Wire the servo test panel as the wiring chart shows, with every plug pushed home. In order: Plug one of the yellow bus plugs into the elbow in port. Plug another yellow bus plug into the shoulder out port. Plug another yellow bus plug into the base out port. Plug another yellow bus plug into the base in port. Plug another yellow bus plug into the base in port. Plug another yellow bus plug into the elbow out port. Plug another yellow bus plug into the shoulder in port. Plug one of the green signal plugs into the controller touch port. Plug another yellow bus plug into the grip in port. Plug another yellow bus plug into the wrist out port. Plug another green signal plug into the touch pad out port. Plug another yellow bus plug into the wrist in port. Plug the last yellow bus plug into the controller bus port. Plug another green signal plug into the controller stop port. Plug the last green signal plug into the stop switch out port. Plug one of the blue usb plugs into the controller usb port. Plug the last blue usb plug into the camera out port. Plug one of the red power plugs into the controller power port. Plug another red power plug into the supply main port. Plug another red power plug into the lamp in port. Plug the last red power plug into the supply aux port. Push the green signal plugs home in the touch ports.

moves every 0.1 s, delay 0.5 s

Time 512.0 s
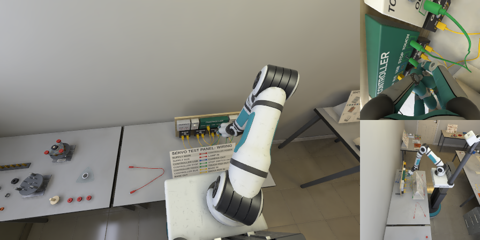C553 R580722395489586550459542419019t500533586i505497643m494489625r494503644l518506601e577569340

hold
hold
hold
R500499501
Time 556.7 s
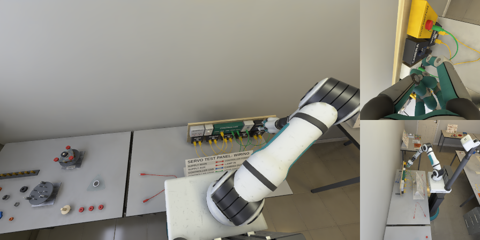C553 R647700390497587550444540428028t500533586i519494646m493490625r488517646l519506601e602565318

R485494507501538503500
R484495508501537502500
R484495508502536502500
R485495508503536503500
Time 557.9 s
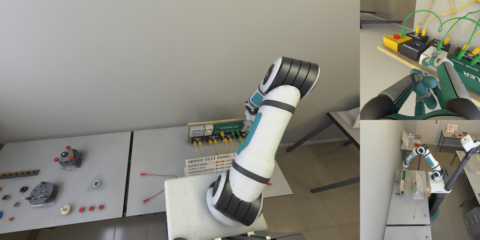C553 R631694400544588519427523564028t500533585i519494646m493490625r488517646l518506601e577558331

R487494507510535507500
R488495507510535507500
R488495508510535507500
R488495508510535507500
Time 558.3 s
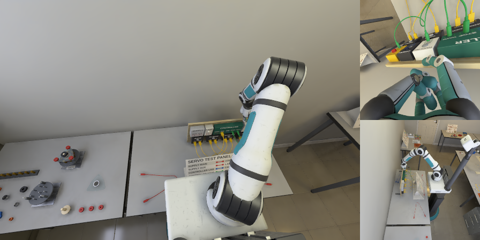C553 R625692403543590506471507595028t500533585i519494646m493490625r488517646l518506601e573560335

R488496507510535508500
R489496507509536508500
R490496507509536507500
R490497507508535507500
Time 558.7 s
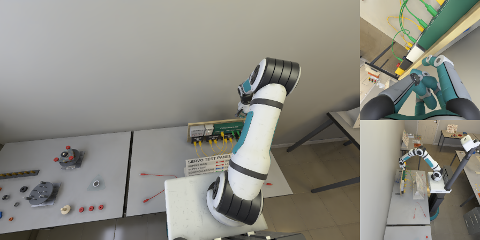C553 R619690406535594499525492597028t500533586i519494646m493490624r488517646l518506601e571562336

R489497507507535508500
R490497508507536508500
R490498508507536507500
R490499507506536507500
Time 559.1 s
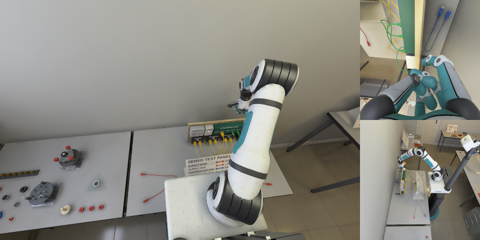C553 R613689410523597497572486568028t500533585i519494646m493490625r488517646l518506601e571563337

R491499507505536508500
R492500507504536507500
R492501507503536507500
R492501507503535507500
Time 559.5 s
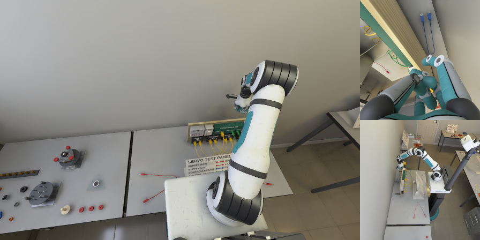C553 R608688414510599499598490518028t500533586i519494646m493490625r488517646l518506601e572564338

R492502507503535506500
R493503507502536506500
R494503506501536506500
R495503506500536505500
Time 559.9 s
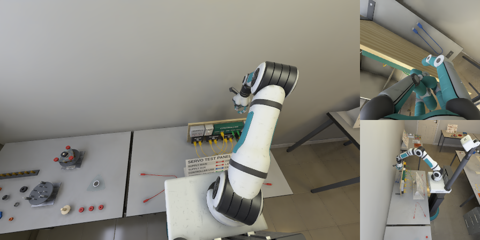C553 R604688418500600502593501464028t500532585i519494646m493490625r488517646l518506601e573566339

R494504507500535504500
R495505507499533503500
R496505506499530503500
R496504505500524502500
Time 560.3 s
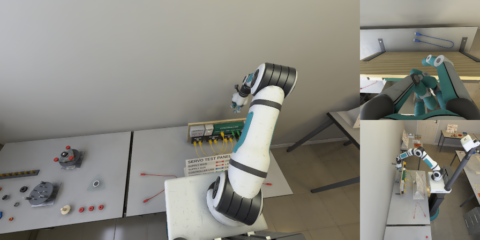C553 R601690421493599507560510421028t500533586i519494646m493490625r488517646l519506601e574567340

R496503504500517501500
R497502502500510500500
hold
hold
